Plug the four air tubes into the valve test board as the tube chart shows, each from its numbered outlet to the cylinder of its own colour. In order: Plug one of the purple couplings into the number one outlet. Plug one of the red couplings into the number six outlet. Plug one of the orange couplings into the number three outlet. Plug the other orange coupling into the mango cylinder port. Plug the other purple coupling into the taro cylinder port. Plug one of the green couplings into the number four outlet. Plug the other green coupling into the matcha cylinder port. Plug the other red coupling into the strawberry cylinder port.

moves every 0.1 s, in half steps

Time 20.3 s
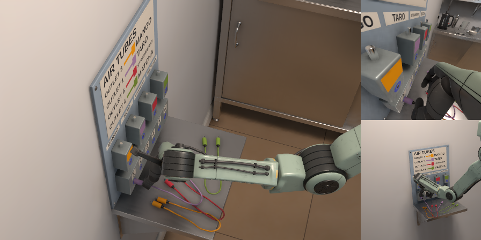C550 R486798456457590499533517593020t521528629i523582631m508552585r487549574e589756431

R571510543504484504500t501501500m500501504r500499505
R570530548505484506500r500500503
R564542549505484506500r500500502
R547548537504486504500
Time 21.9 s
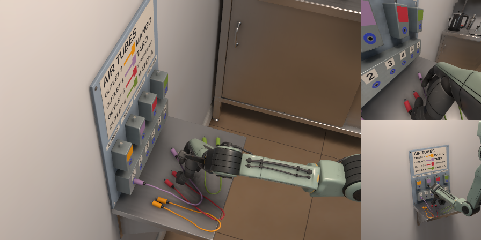C550 R504814470451587496513512598019t522529629i523583630m508553589r487549580e617772436

R485522501499500503500
R491522500
R496520500
R500518500
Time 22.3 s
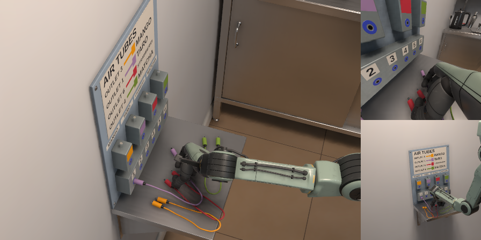C550 R501820470450587495512513598019t522529629i523583630m508553589r487549580e615771436

R500516500
R500510500
R500504500
hold
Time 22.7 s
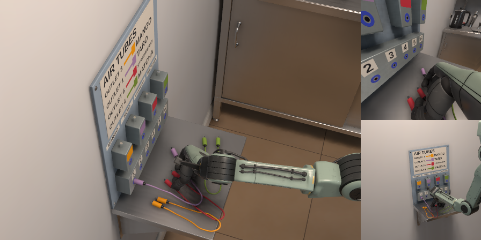C550 R501822470450586495512513598019t522529629i523583630m508553589r487549580e615771436

hold
hold
hold
R500504500t500503500i501497500
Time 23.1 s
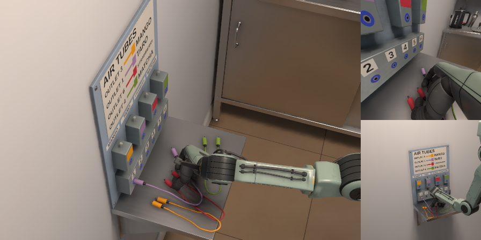C550 R501822470450587495512512598019t522529629i523583630m508553589r487549580e615771436

Rt500505500i501495500
R500504500
R500506500t500503500i500495500
R500506500i500496500
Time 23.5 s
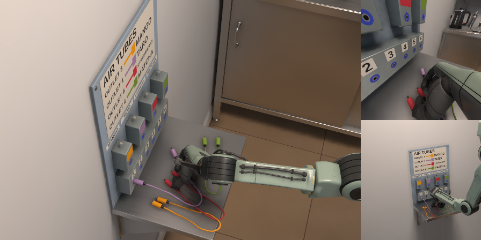C550 R501822470450587496513512598013t523534629i524578630m508553589r487549580e615771436

Rt500501500i500496500
R499506498t500502500i500496500
Rt500503500i500496500
Rt499504500i500496500
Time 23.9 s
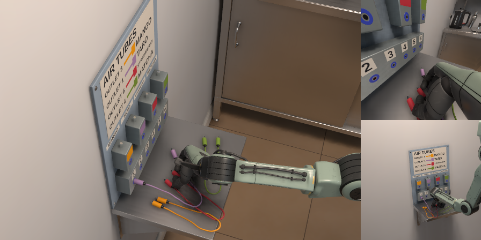C550 R501823470450587496513512598008t523536629i524574630m508553589r487549580e615771436

Ri500496500
Rt500503500i501495500
Rt500500499i500499499
Rt501504498i501496498m500500497r500500497
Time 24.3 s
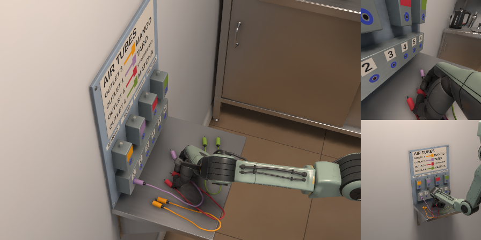C550 R501823470450587496513512598004t522539629i524571631m508553589r487549580e615771436

Rt501508497i501493497m500500496r500500496
Rt501508497i501492497
Rm500500496r500500497
Rt501507497i501493497m500500496r500500497
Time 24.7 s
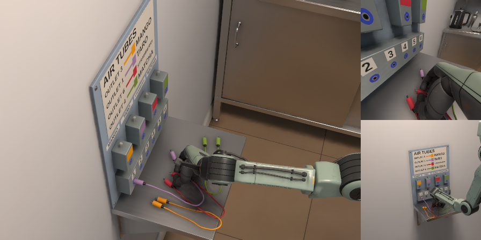C550 R501823470450587496512512598000t522542627i525569629m508553585r487549576e615771436

Rm500500496r500500497
Ri501492497m500500496r500501497
Rm500500496r500501497
hold
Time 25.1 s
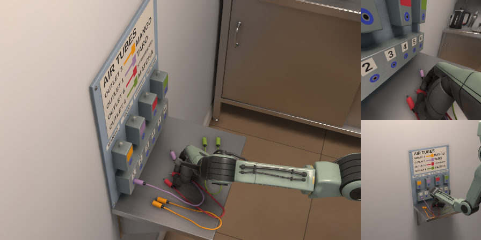C550 R501823470450587496512512598000t522542628i524569630m508553579r487550572e615771436

Rt501508497m500500497r500501497
R501500497t502514494i503487493m500501498
R501492497t503521489i504480488m500501499r500501498
R500476500t503522488i504478487r500501499
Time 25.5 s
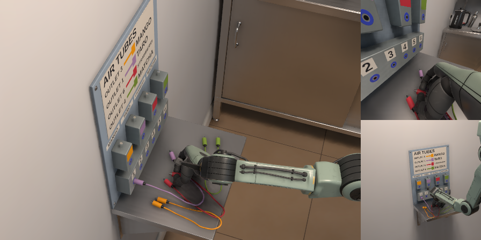C550 R501822470450587495513512598000t522542628i526569630m508553577r487550569e616771436

R500458500t503519490i502481489m500501499r500501499
R500440500502500499500t502515492i502484491m500501497r500501498
R502424499501502497500t502512494i502488493
R504416498502506499500t502514493i502486492m500500499
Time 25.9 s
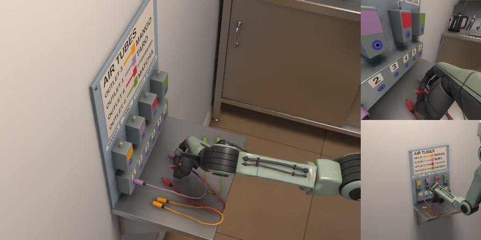C550 R502809470451587496513512598000t522542628i526568631m508555574r486552567e614771436

R505414497505506506500t502516492i501484490
R506414499506504513500t503518490i502482488m500499501
R508414498507504514500t503521489i500480487r500500501
R509414500508506516500t504523487i502478485m500500501
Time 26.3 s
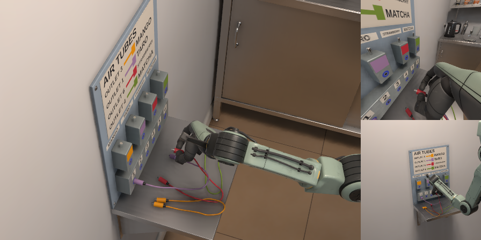C550 R503790470444583502516509598000t521543629i525568631m508554575r486552567e615771435

R509416500505506515500t504524486i505477484
R510416502504506513500t504523486
R509416505506506513500
R512418505507506514500
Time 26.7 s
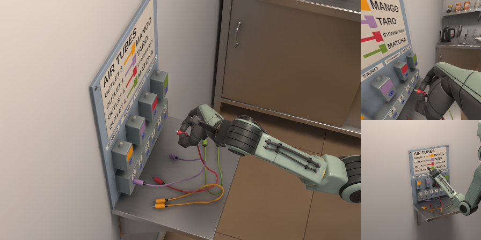C550 R505771470436576508520507598000t521543629i525568632m508554575r486552567e614770434

R512416507505506515500
R512416510504506513500
R512418512506506513500
R512420512504506513500
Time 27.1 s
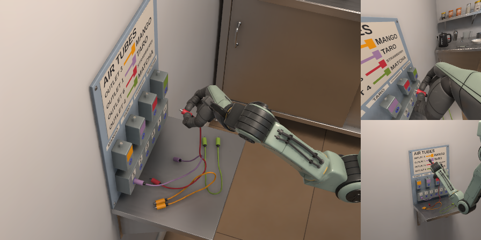C550 R507753473428568514524505597000t521543629i525568632m508554576r486552567e611769434

R513416513504506513500t504522487i505478485
R513424513504506512500t503520489i504480487
R511434513504504512500t503517491i504482489r500500499
R507448510504504509500t502515492i503484490
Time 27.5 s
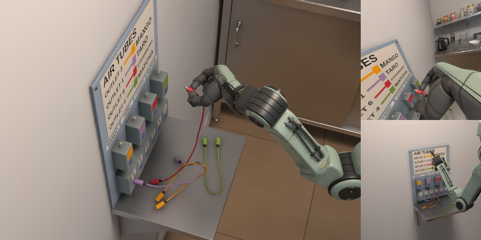C550 R510736476423561518527505596000t521543629i524568632m508554576r486552567e606767434

R506462508503504505500t502511494i503488493m500500499
R504474504i502488493
R504486503
R501494502501500502500m500500501r500500501
